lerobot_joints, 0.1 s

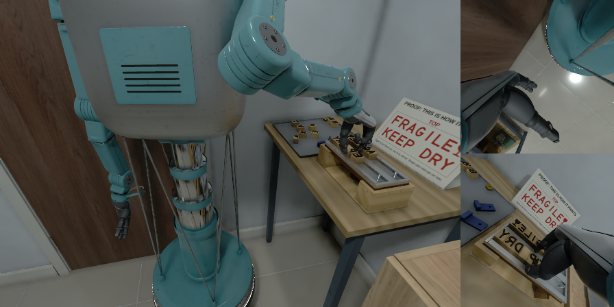R joints -66 -10 49 132 19 -46 43, -21 -501 908, -1 1 -100, 27 -96 -1, 20, tips 15 22 124, 15 72 126, 6 43 73. L joints -8 4 -9 21 -6 -30 29, -73 279 542, -82 -3 -57, -54 -29 79, 96, tips 15 12 123, 21 -106 124, 4 -106 125. Torso joints 419. Base. Camera -648 -204 1268, 85 8 -52, 8 -100 -3
{"right_j1.pos": -66.3, "right_j2.pos": -10.4, "right_j3.pos": 49.5, "right_j4.pos": 131.9, "right_j5.pos": 19.1, "right_j6.pos": -45.6, "right_j7.pos": 42.6, "right_grip.pos": 21, "right_thumb_x.pos": 14.6, "right_thumb_y.pos": 22.5, "right_thumb_z.pos": 124.1, "right_index_x.pos": 14.8, "right_index_y.pos": 71.5, "right_index_z.pos": 125.8, "right_middle_x.pos": 6.0, "right_middle_y.pos": 43.4, "right_middle_z.pos": 73.0, "left_j1.pos": -8.2, "left_j2.pos": 4.4, "left_j3.pos": -9.0, "left_j4.pos": 21.2, "left_j5.pos": -6.4, "left_j6.pos": -29.9, "left_j7.pos": 28.5, "left_grip.pos": 100, "left_thumb_x.pos": 15.2, "left_thumb_y.pos": 12.0, "left_thumb_z.pos": 123.1, "left_index_x.pos": 21.2, "left_index_y.pos": -105.7, "left_index_z.pos": 124.2, "left_middle_x.pos": 4.1, "left_middle_y.pos": -106.2, "left_middle_z.pos": 125.3, "t1.pos": 419.1, "forward.pos": 0.0, "left.pos": 0.0, "turn_left.pos": 0.0}

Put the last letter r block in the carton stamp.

{"right_j1.pos": -66.4, "right_j2.pos": -11.3, "right_j3.pos": 52.2, "right_j4.pos": 134.7, "right_j5.pos": 21.9, "right_j6.pos": -48.2, "right_j7.pos": 40.6, "right_grip.pos": 21, "right_thumb_x.pos": 14.7, "right_thumb_y.pos": 22.2, "right_thumb_z.pos": 124.1, "right_index_x.pos": 14.7, "right_index_y.pos": 70.6, "right_index_z.pos": 125.7, "right_middle_x.pos": 6.0, "right_middle_y.pos": 43.7, "right_middle_z.pos": 73.4, "left_j1.pos": -8.5, "left_j2.pos": 4.4, "left_j3.pos": -9.0, "left_j4.pos": 21.7, "left_j5.pos": -6.3, "left_j6.pos": -30.3, "left_j7.pos": 28.5, "left_grip.pos": 100, "left_thumb_x.pos": 15.2, "left_thumb_y.pos": 12.0, "left_thumb_z.pos": 123.1, "left_index_x.pos": 21.2, "left_index_y.pos": -105.6, "left_index_z.pos": 124.2, "left_middle_x.pos": 4.1, "left_middle_y.pos": -106.2, "left_middle_z.pos": 125.3, "t1.pos": 418.9, "forward.pos": 0.0, "left.pos": 0.0, "turn_left.pos": 0.0}
